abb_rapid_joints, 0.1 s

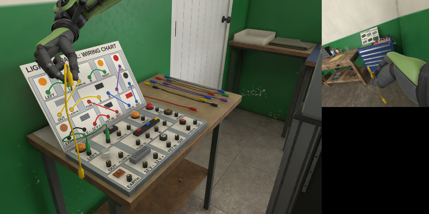R joints -33 93 62 62 136, 434 -515 1134, 10 78 -61, 99 -11 3, 0, tips 15 37 124, 16 59 125, 7 45 63, -11 43 56. Torso joints 818. Camera 708 -35 1332, -69 -55 -47, -63 78 1
MoveAbsJ [-32.6,92.9,62.5,61.8,135.8], vmax, fine, tool0;
g_MoveTo 0.4;
Set_thumb [15.3,36.6,124.2];
Set_index [15.8,58.6,125.1];
Set_middle [6.8,45.2,62.6];
Set_ring [-10.5,43.5,55.9];
Set_torso [817.7];

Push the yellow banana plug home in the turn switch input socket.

MoveAbsJ [-32.8,95.6,61.5,68.2,134.8], vmax, fine, tool0;
g_MoveTo 0.0;
Set_thumb [16.6,52.2,118.9];
Set_index [18.5,42.3,118.9];
Set_middle [6.8,45.3,62.6];
Set_ring [-10.5,43.6,55.9];
